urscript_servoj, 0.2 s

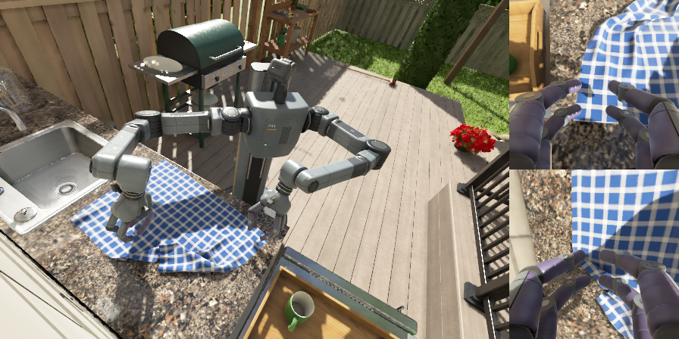R joints 79 91 -60 86 -104 104 39, 519 -648 106, 7 -23 -97, -67 71 -22, 19, tips 22 -21 174, 22 17 173, -22 16 173, -22 -16 173. L joints 96 22 -88 97 -97 62 -65, 569 -204 61, 34 -46 -82, -80 -60 0, 40, tips 22 30 176, 22 -29 176, -22 -30 176, -22 29 176. Torso joints 525. Camera 1010 -460 864, -66 28 -69, 26 96 14
servoj([1.3855, 1.5901, -1.0434, 1.5064, -1.8215, 1.8106, 0.6741]) # right
rq_move(224) # right
set_thumb([0.022, -0.021, 0.174]) # right
set_index([0.022, 0.017, 0.173]) # right
set_middle([-0.022, 0.016, 0.173]) # right
set_ring([-0.022, -0.016, 0.173]) # right
servoj([1.6775, 0.3849, -1.5272, 1.6941, -1.7013, 1.0828, -1.1361]) # left
rq_move(188) # left
set_thumb([0.022, 0.030, 0.176]) # left
set_index([0.022, -0.029, 0.176]) # left
set_middle([-0.022, -0.030, 0.176]) # left
set_ring([-0.022, 0.029, 0.176]) # left
set_torso([0.525])

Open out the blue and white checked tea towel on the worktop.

servoj([1.3710, 1.5483, -1.0357, 1.5414, -1.8657, 1.8410, 0.4670]) # right
rq_move(202) # right
set_thumb([0.022, -0.025, 0.175]) # right
set_index([0.022, 0.025, 0.176]) # right
set_middle([-0.022, 0.026, 0.176]) # right
set_ring([-0.022, -0.026, 0.176]) # right
servoj([1.6704, 0.3870, -1.5335, 1.6991, -1.7108, 1.0748, -1.1318]) # left
